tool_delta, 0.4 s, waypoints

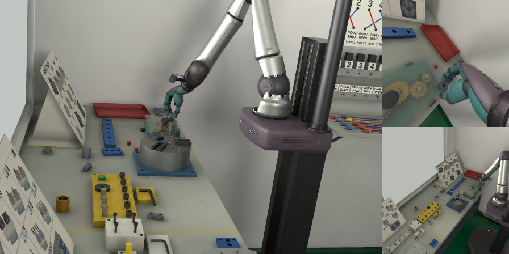R -11 561 1956, 0 100 0, -63 0 78, 21, tips 15 28 124, 24 65 125, 6 64 125, -10 43 56, -22 42 51. Base. Camera 631, 3 30 95, 99 -11 0

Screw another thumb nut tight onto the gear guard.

R502500500500498579485t504521494i498491497m500495498r500499500l500500500 B500500500
